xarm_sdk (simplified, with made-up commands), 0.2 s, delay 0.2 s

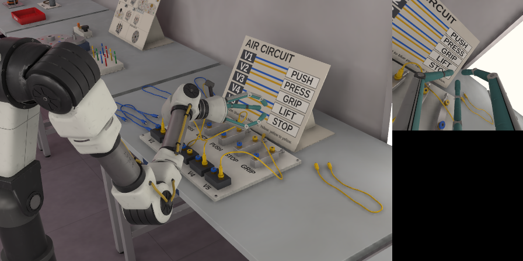R 720 -341 165, 75 -60 -27, -57 -80 19, 24, tips 0 -18 199, 16 9 200, -16 9 200. Base. Camera -668 -834 902, 78 41 -48, 43 -90 -7
arm.set_servo_cartesian([720.0, -341.0, 165.1, 144.0, -70.8, -1.1])
arm.set_gripper_position(115)
arm.move_thumb(0.0, -18.3, 199.5)
arm.move_index(15.6, 9.2, 199.6)
arm.move_middle(-15.8, 9.3, 199.6)
base.move(0.0, 0.0, 0.0)

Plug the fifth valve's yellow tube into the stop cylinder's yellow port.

arm.set_servo_cartesian([720.5, -341.0, 163.7, 170.6, -62.8, -42.1])
arm.set_gripper_position(116)
arm.move_thumb(0.0, -18.6, 199.6)
arm.move_index(15.2, 9.2, 199.6)
arm.move_middle(-15.9, 9.3, 199.6)
base.move(0.1, -0.1, 0.0)
